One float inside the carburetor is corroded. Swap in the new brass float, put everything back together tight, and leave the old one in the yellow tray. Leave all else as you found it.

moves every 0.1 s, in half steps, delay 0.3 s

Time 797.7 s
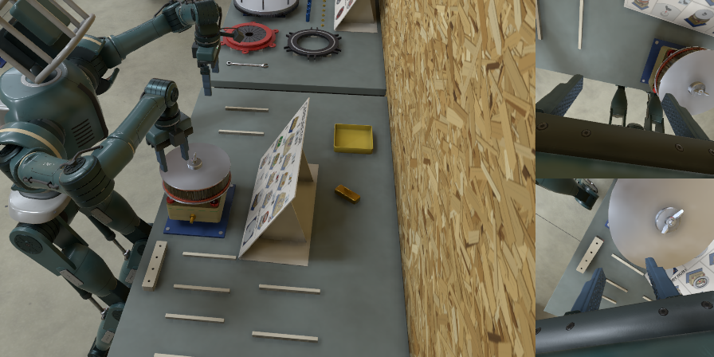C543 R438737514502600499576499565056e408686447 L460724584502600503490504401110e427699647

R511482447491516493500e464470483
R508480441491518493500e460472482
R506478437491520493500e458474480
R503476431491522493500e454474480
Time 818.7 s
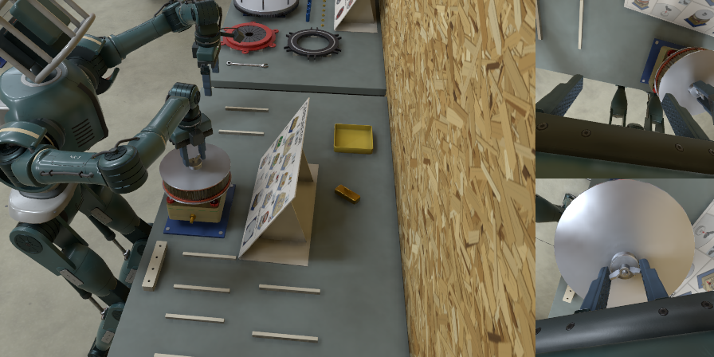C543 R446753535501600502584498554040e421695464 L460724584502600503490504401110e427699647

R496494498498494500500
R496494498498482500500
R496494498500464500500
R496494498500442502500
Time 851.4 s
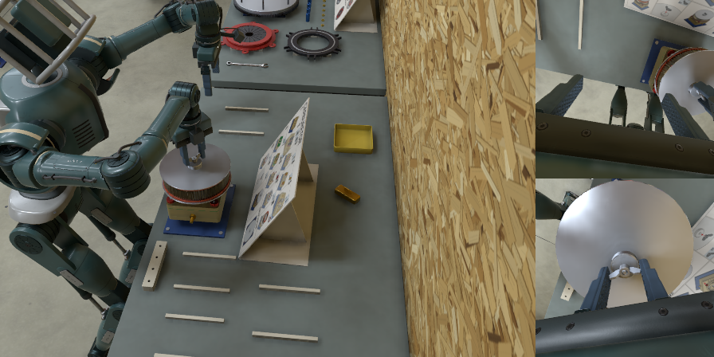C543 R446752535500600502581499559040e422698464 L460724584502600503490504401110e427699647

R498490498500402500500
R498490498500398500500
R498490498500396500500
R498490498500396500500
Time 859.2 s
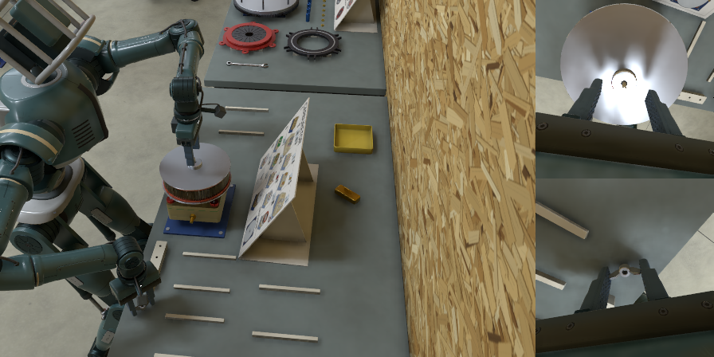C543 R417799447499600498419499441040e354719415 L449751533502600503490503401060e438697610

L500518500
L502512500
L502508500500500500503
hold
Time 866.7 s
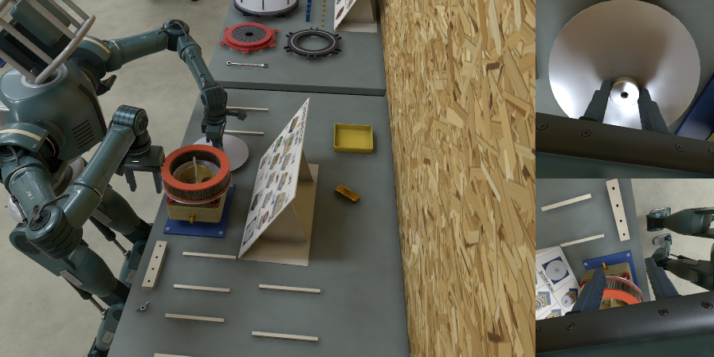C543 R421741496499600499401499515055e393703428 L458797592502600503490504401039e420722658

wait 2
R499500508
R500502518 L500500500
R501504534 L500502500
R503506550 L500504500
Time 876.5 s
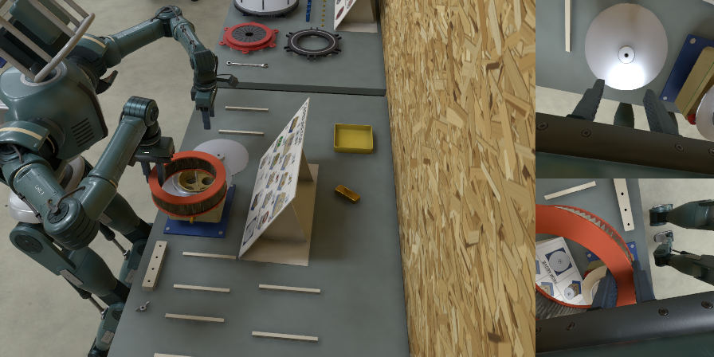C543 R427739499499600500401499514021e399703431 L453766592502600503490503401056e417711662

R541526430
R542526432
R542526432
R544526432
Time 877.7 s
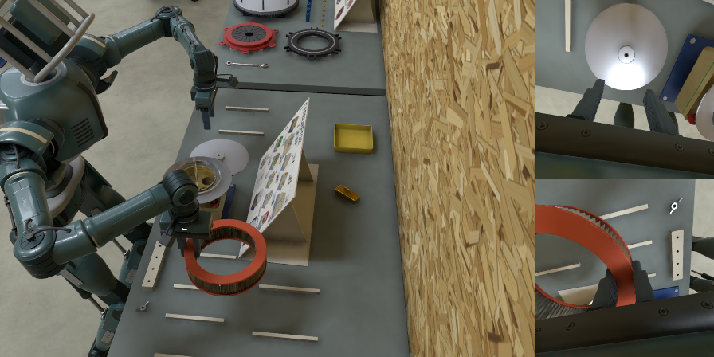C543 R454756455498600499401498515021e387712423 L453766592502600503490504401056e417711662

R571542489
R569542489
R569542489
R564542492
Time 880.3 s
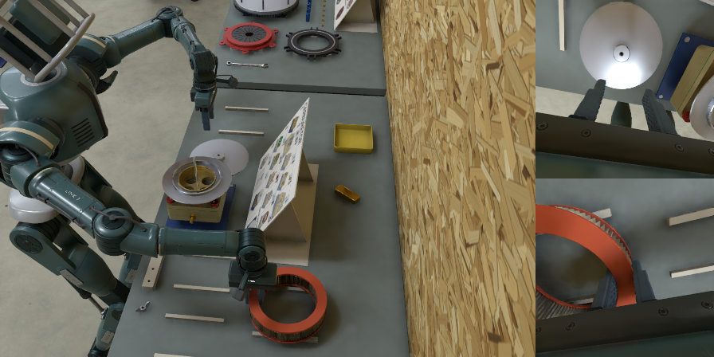C543 R489791447499600499401499515021e414726448 L453765588502600500490500400053e418711661

R500508500 L494488420478500502500
R500506500 L495492428480500502500e522502474
R500508498 L496500442486500501500
R500508500 L498510454490500501500
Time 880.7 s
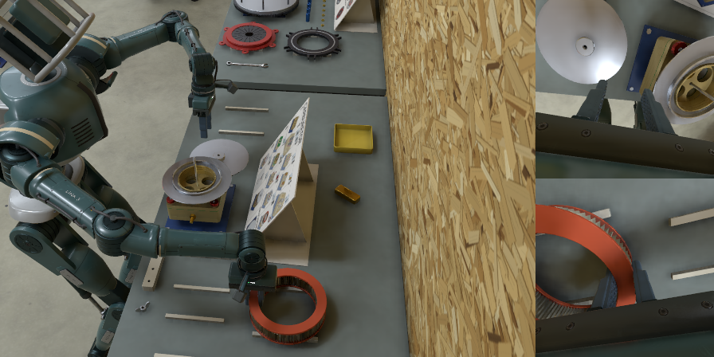C543 R489793447499600499401499515021e414726448 L452762572500599484490484402049e423712656

L499516466
L500516474
L500516476
L498514480
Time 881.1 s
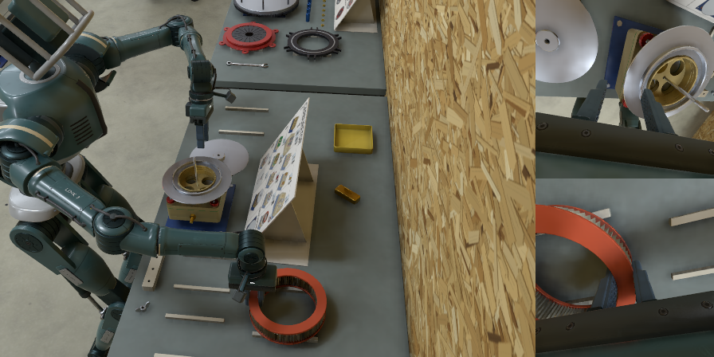C543 R489793447499600499401499515021e415726448 L451762559499597474490474404049e427714650

L499510486
L501506492
hold
hold
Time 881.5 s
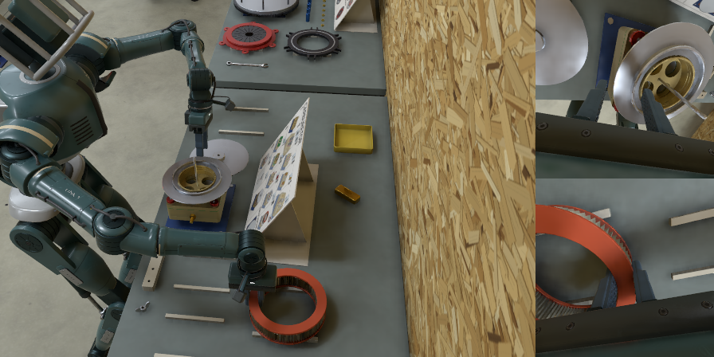C543 R489793447499600499401499515021e414726448 L451765555499597474490474404049e429715646

hold
R500504500
R500502500500500500521
R500500500
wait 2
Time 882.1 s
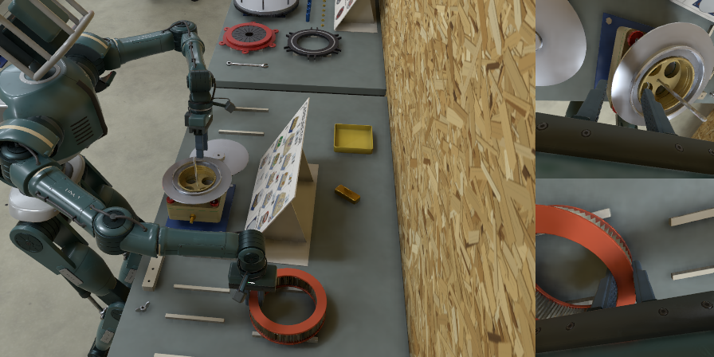C543 R489793447499600499401499515021e414726448 L451766554499597474490474404049e430716645

hold
hold
hold
hold
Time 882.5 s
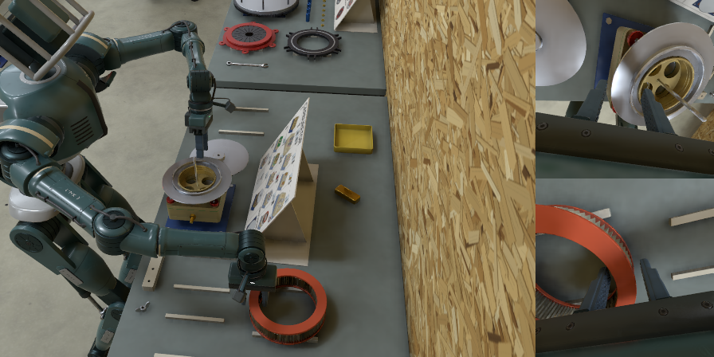C543 R489793447499600499401499515042e414726448 L451766554499597474490474404049e430716645

R500496500
R500490500
R500482500
R498474500
R496462500
R494452499
R488442501
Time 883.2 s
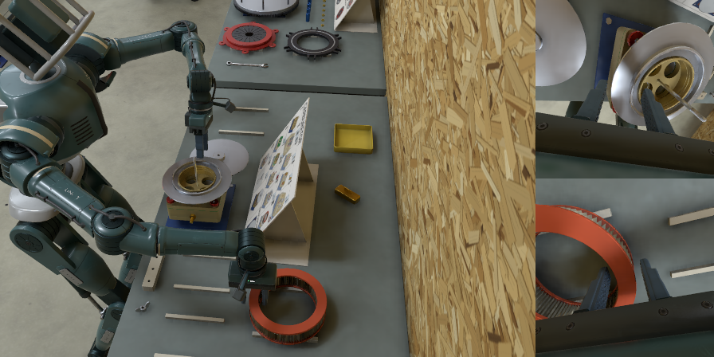C543 R489790447499600499401499515042e414725447 L451766554499597474490474404049e430716645

R480438502
R470434505500502502500
R463438510500506502500
R451448517500510500500
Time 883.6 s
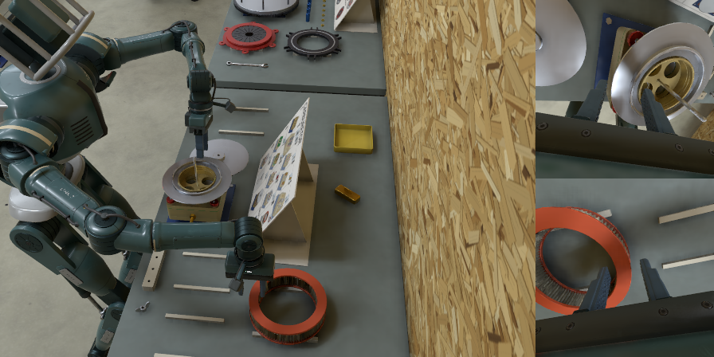C543 R487780447499600499401500515042e412720444 L451766554499597474490474404049e430716645

R442460524500516500500
R434470528500520502500
R429476533502522502500
R425478535502522502500
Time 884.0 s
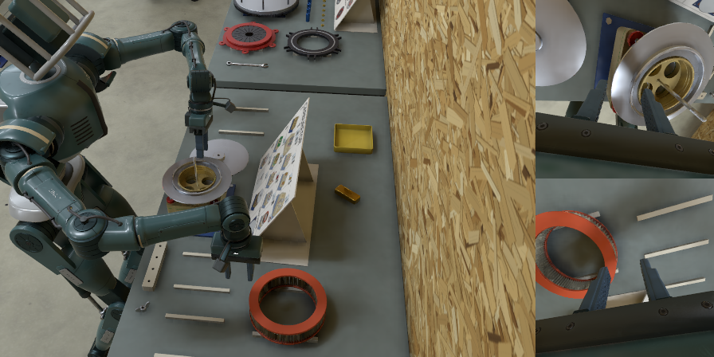C543 R479767449499600499402500519042e405715435 L451766554499597474490474404049e430716645

R425478535500522502500
R425480535500522502500
R429482535502522500500
R437482532502520500500
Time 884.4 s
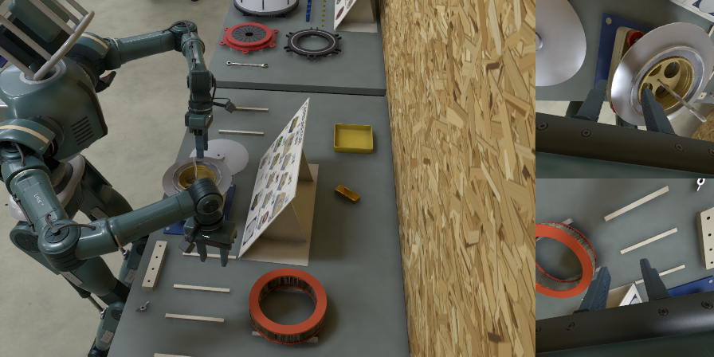C543 R464761456499600499406499534042e394713427 L451766554499597474490474404049e430716645

R444484527500518502500
R462488520500512502500
R477492512502506502500
hold
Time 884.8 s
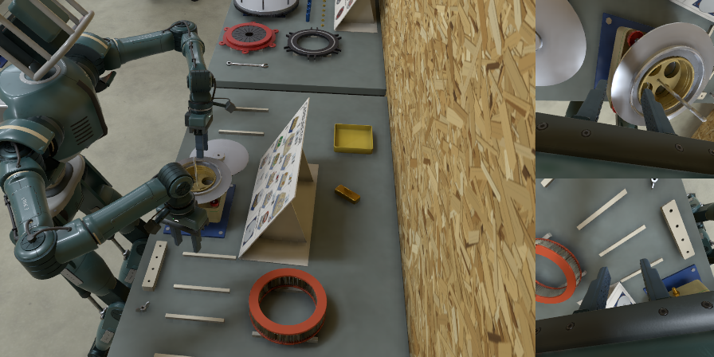C543 R448756463500600499413500549042e385713422 L451766554499597474490474404049e430716645

hold
hold
hold
hold
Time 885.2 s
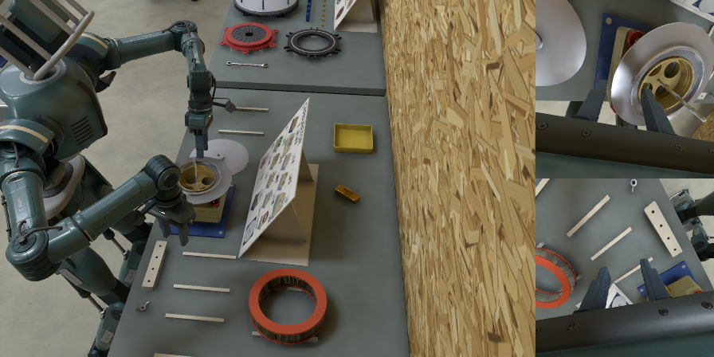C543 R442754466499600500416499554042e383712421 L451766554499597474490474404049e430716645

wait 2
R500500502 L500502500
L500504498500500500497
L500508498500500500507
L500510498
L500512496
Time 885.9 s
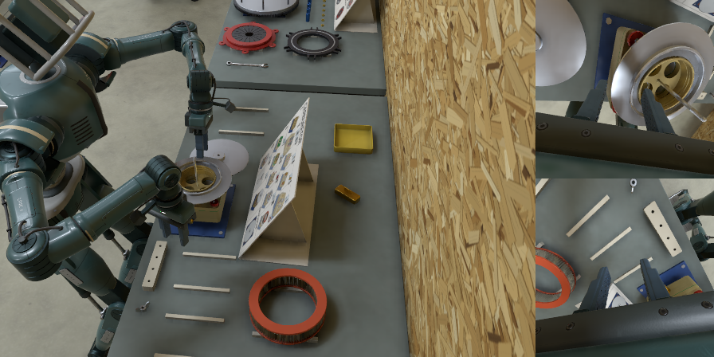C543 R443754466498600500416499554042e383712421 L451766554499597474490474404049e430716645

L500512496
L500512498
L500510500500500500503
L500508500
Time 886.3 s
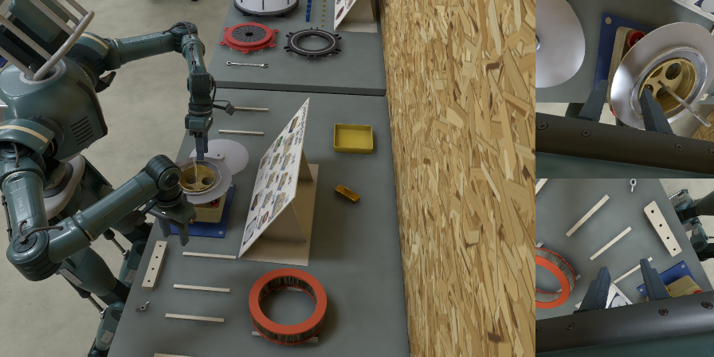C543 R443754467498600500416499554042e383712421 L451768553499597474490474404046e430717645

L500506500500500500495
L500506500
hold
L500502500
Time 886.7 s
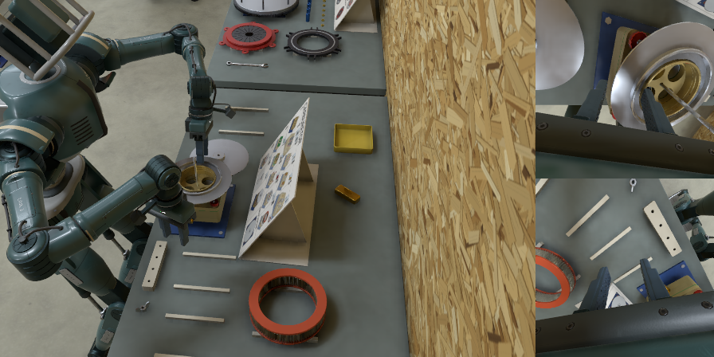C543 R443754467498600500416499554042e383712421 L451770553499597474490474404049e430718645

L500502500
hold
hold
hold
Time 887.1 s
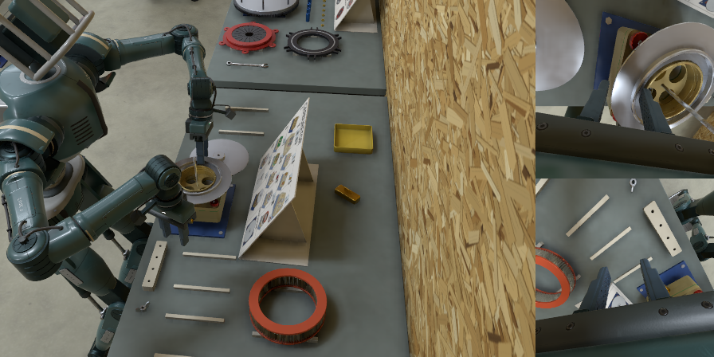C543 R443754467498600500416499554042e383712421 L451771553499597474490474404044e430718645

L500500500500500500460
L500500500500500500460
L500500500500500500461
hold
hold
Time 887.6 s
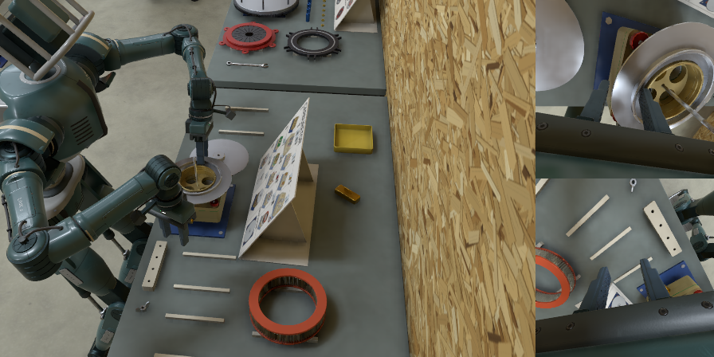C543 R443754467498600500416499554042e383712421 L451771553499597474490474404039e430718645

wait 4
L500498500
L500496500
L500492500
L500490500
L500488500
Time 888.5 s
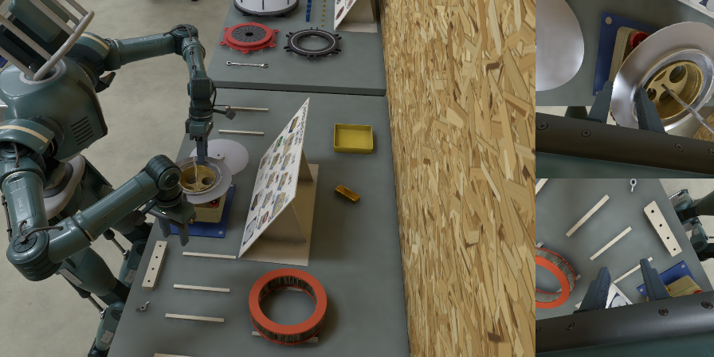C543 R443754467498600500416499554042e383712421 L451771553499597475490475404032e430718645

L500490500
L500488500
L500488500
L500490500
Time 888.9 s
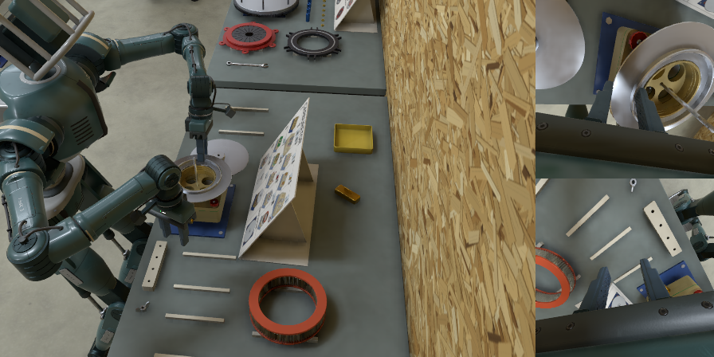C543 R443754467498600500416499554042e383712421 L451769553499597475490475404032e430718645

L500494498
L500496498
hold
hold
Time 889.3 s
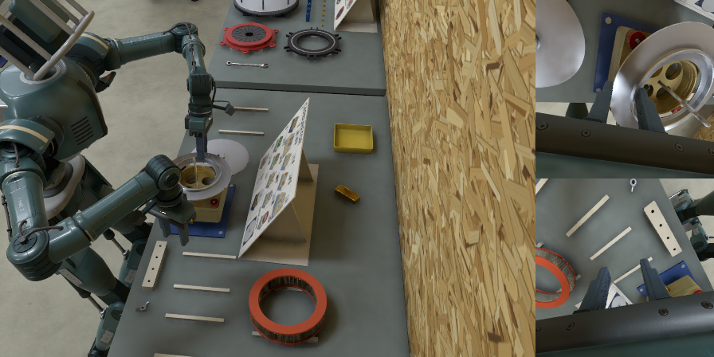C543 R443754467498600500416499554042e383712421 L451768553499597475490475404032e430717645

L500498500
hold
Re502512502 Le500508502
L500492500
L500484500498500500500
L500472498
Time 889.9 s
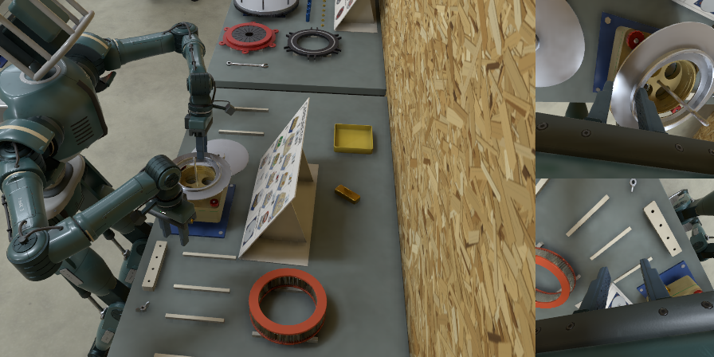C543 R443754467498600500416499554042e383712421 L451767553499597475490475404032e430717644

L500464498
L502454498
L502448500
L500446500
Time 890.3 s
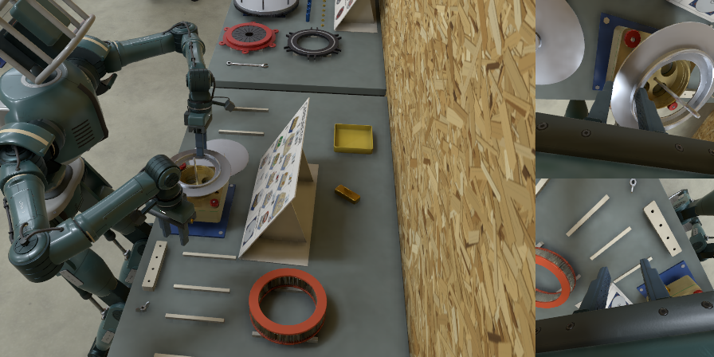C543 R443754467498600500416499554042e383714421 L451763553499597475490475404032e431716644

L500446502
L501452510
L504458520
R500500500 L508472537
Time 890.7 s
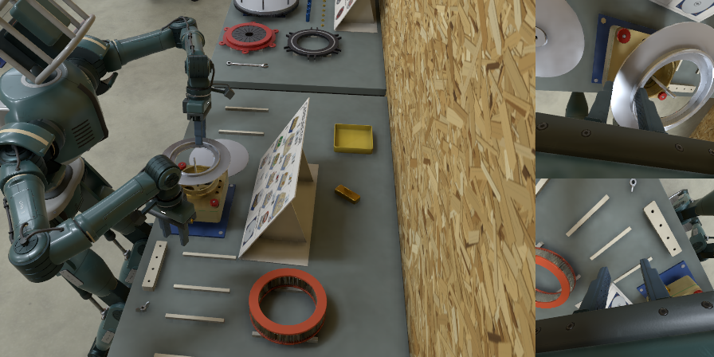C543 R443754467498600500416499554042e383714421 L451752553499597474490475404032e431712644

L511484555
L513494571e465500552
L516500579
L516502583
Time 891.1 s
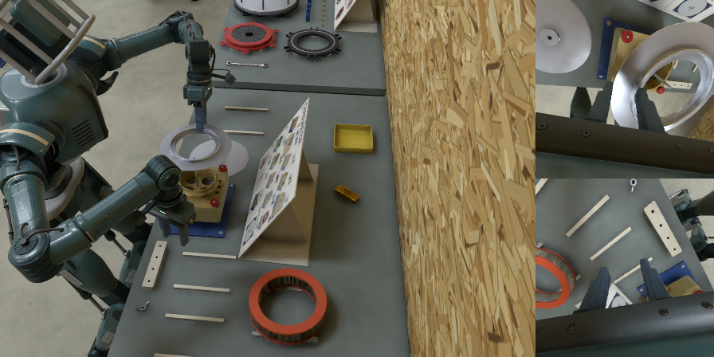C543 R443754466498600500416499554042e383714421 L452744559499597474490475404032e429708646

L516504583
L516504581
L516508579
L517516575
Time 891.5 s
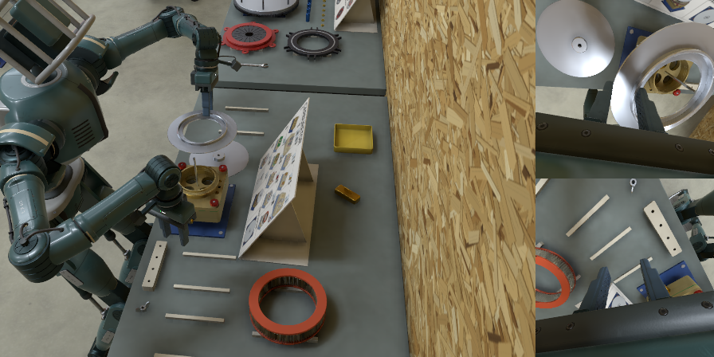C543 R443754466498600500416499554042e383714421 L456744577499597474490474404032e421710658

L519524573e463506532
Re500498500 L521530570
L521532570e468508523
L521536568
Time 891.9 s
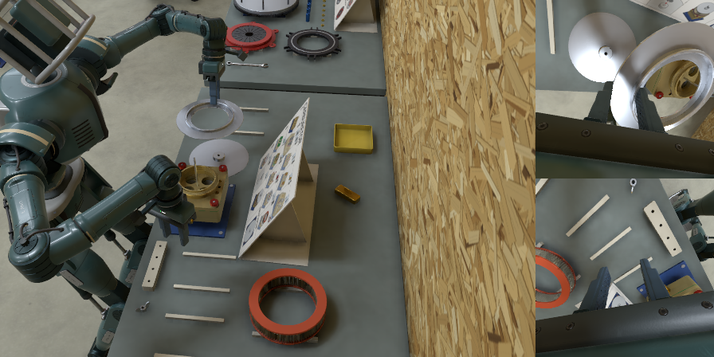C543 R443754467498600500416499554042e383714421 L460747594499597474490474404032e411713667

L522532566
L521536568
L521534570
L521532568
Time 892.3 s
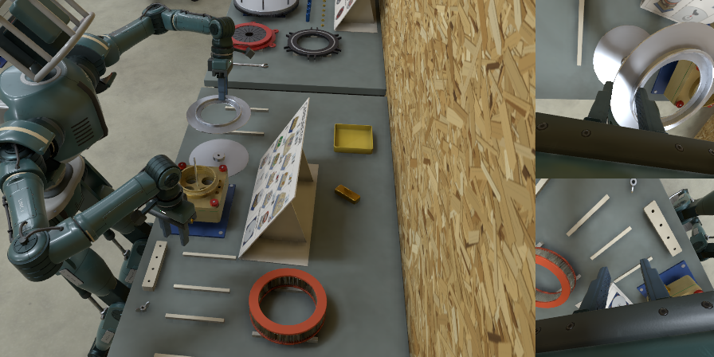C543 R443754467498600500416499554042e383713421 L464755610499597474490474404032e404714672

L523532568
L523534568
L521534568
L520534566
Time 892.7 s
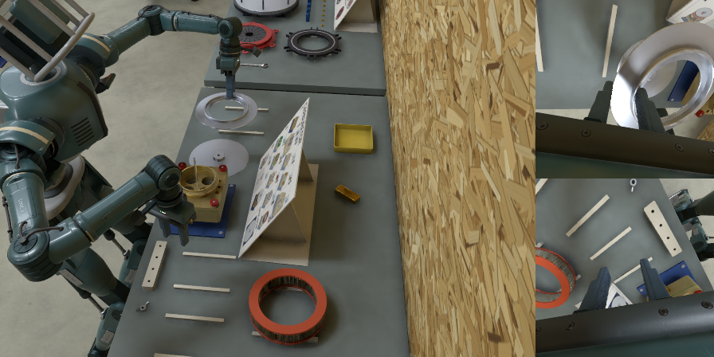C543 R443754467498600500416499554042e383713421 L469763625499597474490474404032e400716674

L520536564
L518538559
L517538557
L517540553
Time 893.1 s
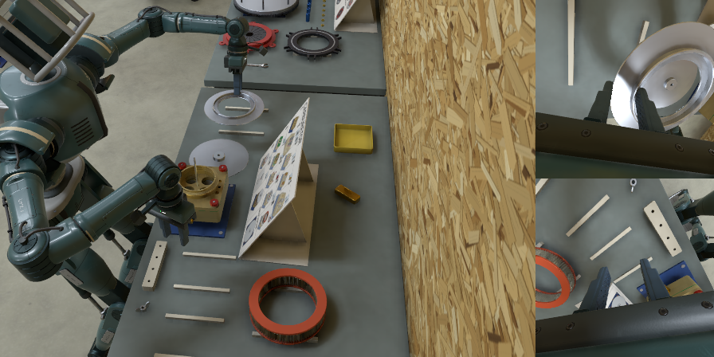C543 R443754467498600500416499554042e383713421 L474771641499597474490474404032e399718675

L517544551
L515542547e515506491
L512538539
L509532527
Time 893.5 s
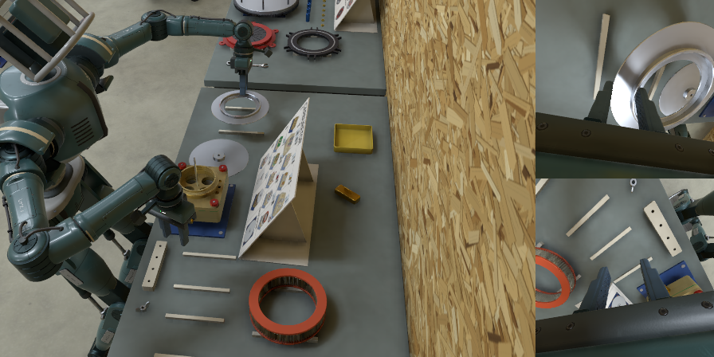C543 R443754467498600500416499554042e383713421 L478780653499597474490474404032e401721673

L505532514
L503530508
L502526502
L500524498
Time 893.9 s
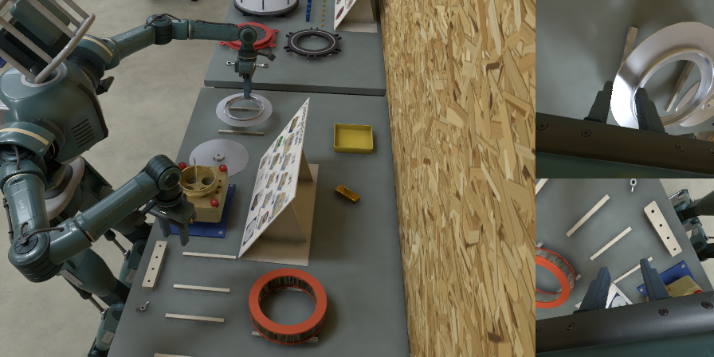C543 R443754467498600500416499554042e383714421 L480789661499597474490474404032e405723671

L498520498
L498512500
L500506500
hold
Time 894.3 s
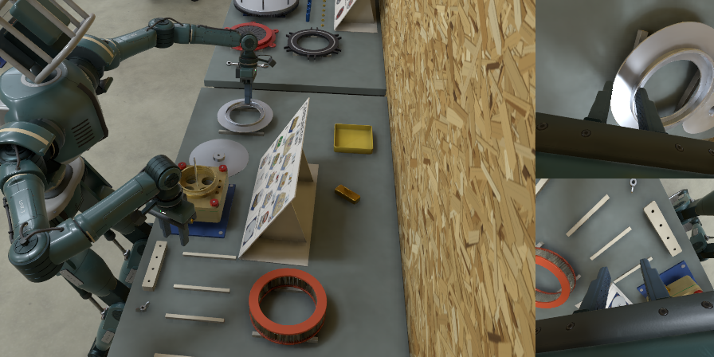C543 R443754467498600500416499554042e383714421 L480795661499597474490475404032e406726670

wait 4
L498498500
hold
hold
hold
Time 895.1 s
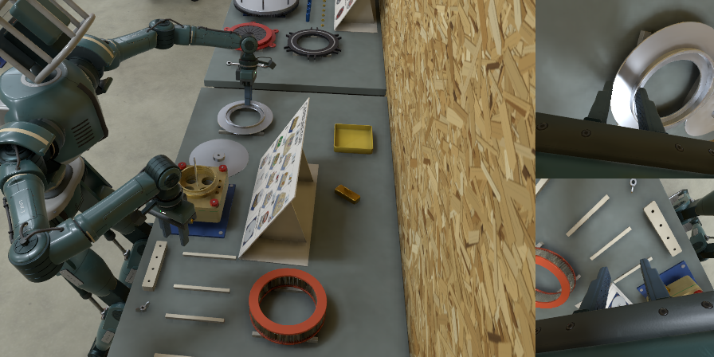C543 R443754467498600500416499554042e383714421 L480797661499597474490475404032e406726669

hold
L500500498
L500502498
L500504500
L500506500
L500506500
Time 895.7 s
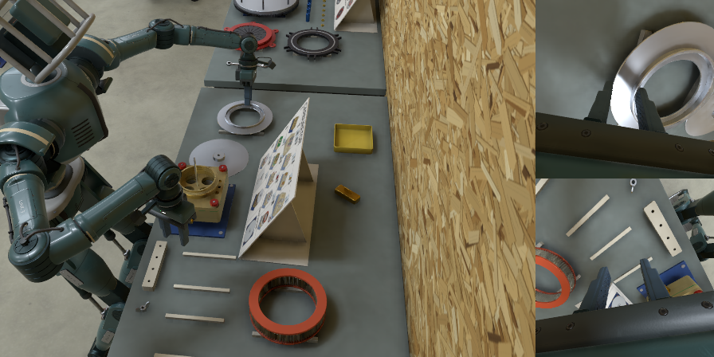C543 R443754467498600500416499554042e383714421 L480797661499597475490475404032e406726670

L498506500
L498504500
L500502500
hold
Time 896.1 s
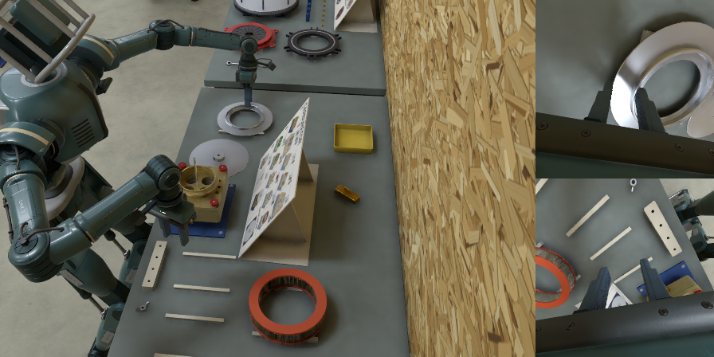C543 R443754467498600500416499554042e383714421 L480798661499597474490475404032e406727669

hold
hold
L500500500500500500514
L500500500500500500511
hold
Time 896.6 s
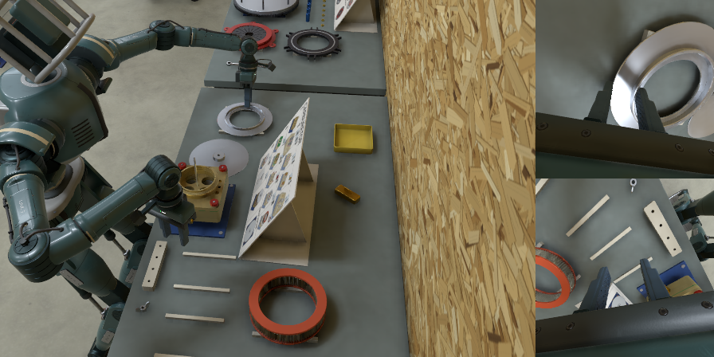C543 R443754466498600500416499554042e383714421 L480799661499597474490474404032e407727669

hold
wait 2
R498500502500506500500 L500498500
R499500506500510500500 L500496500
R497502512500518500500 L500490500
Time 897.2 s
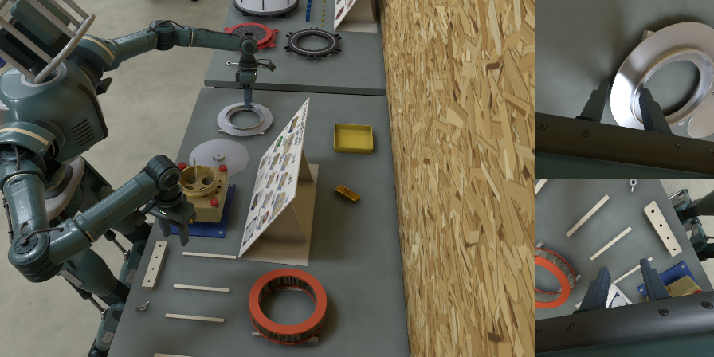C543 R443754466498600500416499554042e383714421 L480799661499597474490474404043e407727669

R494502519500526500503 L500486502
R492502523500532500500 L500484504
R492502525500534500496 L500482502
R492504525500536500500 L496480496502500500500
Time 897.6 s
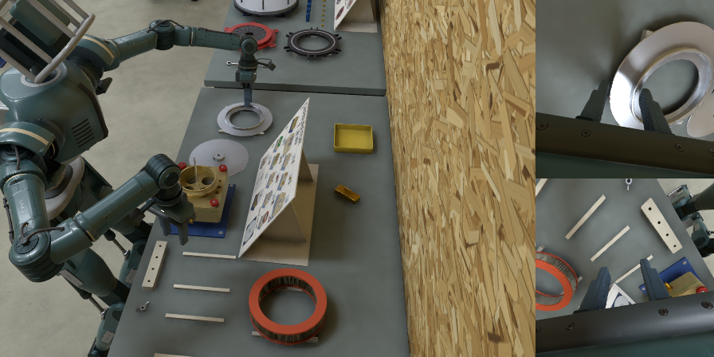C543 R442754468498600500421499561042e384714421 L480798661499597474490474404043e406727669

R492504525500538500500 L489476491504500500500
R493502527500538500500 L478470478506500499500
R493502527500536500500 L467466467508500499500
R490504525500536500500 L460462458510500499500
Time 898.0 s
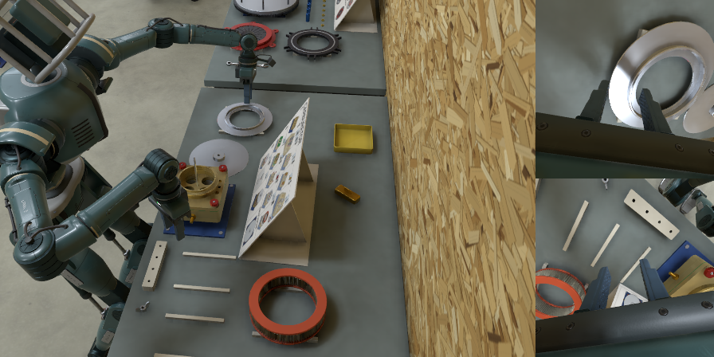C543 R441755473499600500439499579041e386714422 L480794661499597475490475404043e405725670

R490504525500538500503 L457460450512500499500
R492504525500538500500 L455460448512500499500
R493504527500536500495 L453460448512500499500
R493502527500536500500 L451458450512500501500
